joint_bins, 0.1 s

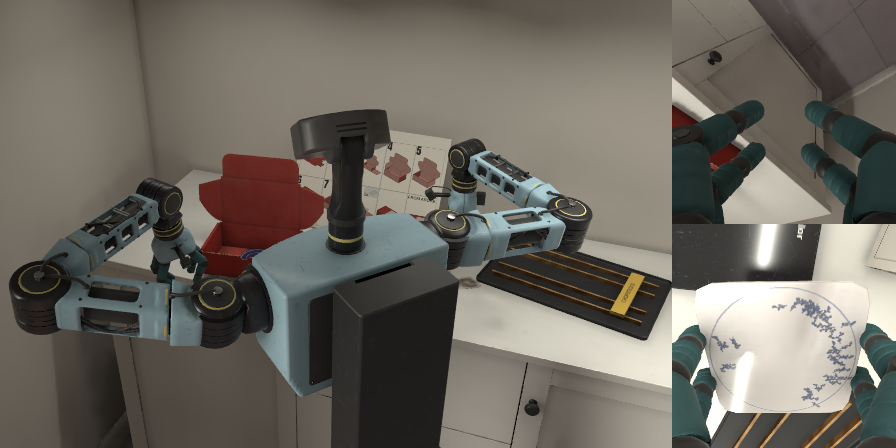R joints 103 108 -96 116 88 -97 43, 319 -493 113, -1 -1 -100, 82 -57 0, 105, tips 18 -62 132, 19 59 132, -19 60 132, -19 -61 131. L joints 109 69 -95 130 101 -83 -30, 392 190 172, 14 -17 -98, 3 99 -17, 28, tips 19 22 131, 19 -22 131, -19 -23 131, -19 22 131. Torso joints 726. Base. Camera -848 548 1056, 74 -44 -51, -50 -87 1

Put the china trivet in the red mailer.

126 116 129 131 131 130 129 206 128 128 128 128 128 128 128 128 128 128 128 128 128 128 128 128 128 128 128 63 128 128 128 128 128 128 128 128 128 128 128 128 128 128 128 128
